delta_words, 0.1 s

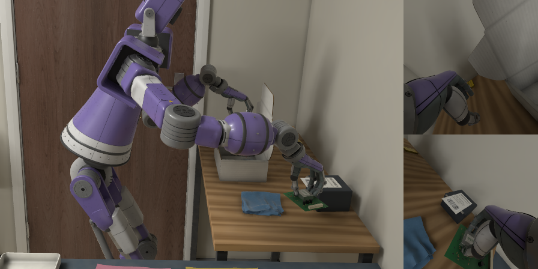R 342 646 1375, 3 100 1, 91 -3 41, 31, tips 16 22 124, 21 68 125, 4 68 125, -12 68 121. L 195 620 1989, 20 98 2, -97 21 -12, 42, tips 15 -19 125, 21 -75 126, 4 -75 125, -13 -76 121. Base. Camera 748, 2 33 94, 100 -6 0

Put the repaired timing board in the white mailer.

R left 29 up 6 away 10 ccw 7 tipleft 1 close 15t501522494i500486496m500494498r500497499 L right 0 close 1t500500500 B500500500
